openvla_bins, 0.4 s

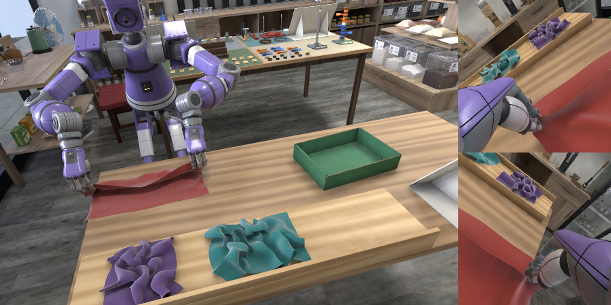R -465 117 929, 7 80 60, 23 57 -79, 0, tips 14 43 124, 23 48 125, 3 49 125, -12 47 122. L -118 45 990, 6 80 59, -22 -57 79, 0, tips 14 -42 125, 22 -51 126, 3 -49 126, -13 -47 122. Base. Camera 658, -7 -82 -57

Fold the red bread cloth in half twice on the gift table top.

132 143 124 138 128 130 0 128 128 128 128 128 128 128 128 128 128 128 128 132 143 124 137 127 128 0 128 128 128 128 128 128 128 128 128 128 128 128 128 128 128
